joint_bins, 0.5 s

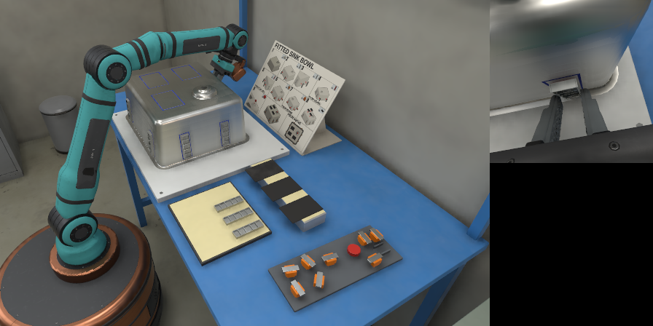R joints 1 23 76 7 111 14, 773 8 70, -49 12 -86, 24 97 0, 25. Base. Camera -126 -1105 794, 55 56 -63, 71 -70 0

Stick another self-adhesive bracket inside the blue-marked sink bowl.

128 126 131 128 126 128 84 128 128 128
